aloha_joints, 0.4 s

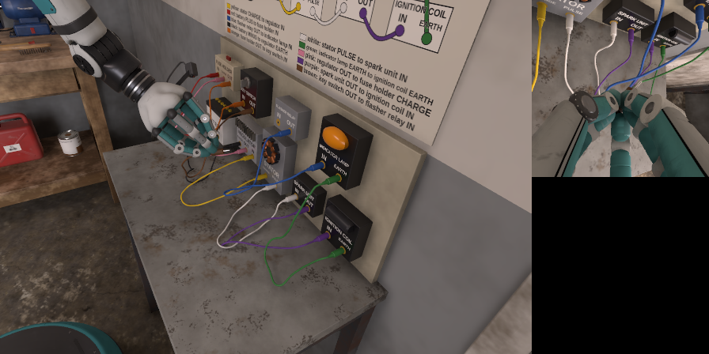R joints 12 25 130 64 -34 62, 553 -234 204, 45 -62 -65, -82 -58 -1, 8, tips 0 -11 149, 9 -2 149, 6 9 151, -8 12 147, -12 -4 147. Torso joints 750. Base. Camera 216 -711 553, 59 55 -59, 71 -70 5
[0.207, 0.437, 2.278, 1.122, -0.602, 1.077, 0.05, 0.000, -0.011, 0.149, 0.009, -0.002, 0.149, 0.006, 0.009, 0.151, -0.008, 0.012, 0.147, -0.012, -0.004, 0.147, 0.750, 0.000, 0.000, 0.000]

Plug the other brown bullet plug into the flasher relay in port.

[0.260, 0.402, 2.282, 0.900, -0.518, 1.048, 0.00, 0.000, 0.002, 0.141, -0.006, 0.002, 0.139, -0.005, -0.007, 0.141, -0.001, 0.000, 0.140, -0.001, 0.000, 0.140, 0.750, 0.000, 0.000, 0.000]
